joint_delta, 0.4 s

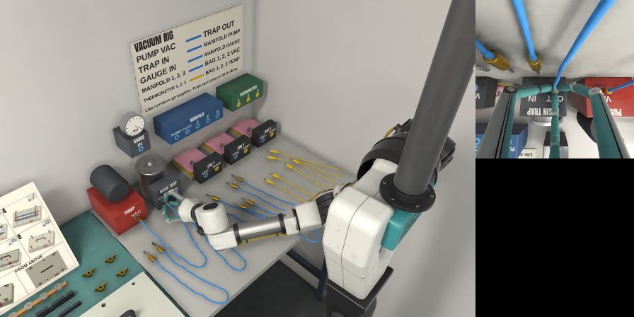R joints 24 10 -57 71 -38 -51 23, 722 -34 37, 88 -7 -46, 29 85 44, 12, tips 0 -13 197, 11 7 199, -9 6 197. Torso joints 532. Base. Camera -149 555 1101, 51 -57 -64, -74 -67 0

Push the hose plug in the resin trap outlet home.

R498503501517515491483503t500499500i502501499m498501500 B500500500
